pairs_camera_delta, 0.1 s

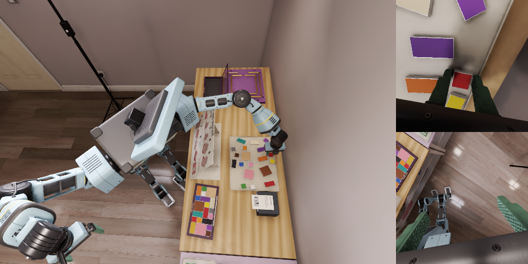R -378 375 720, 7 51 86, -72 62 -30, 110. L 468 137 1379, 8 51 86, 100 -6 -5, 34. Base. Camera 1310, -7 -51 -86

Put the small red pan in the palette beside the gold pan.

R: position x=+0 y=+0 z=+0 | L: position x=+0 y=+1 z=+1 rotation rx=+0.0 ry=-0.1 rz=+0.0 grip=-9 | base forward=+0 left=+0 turn_left=+0.0
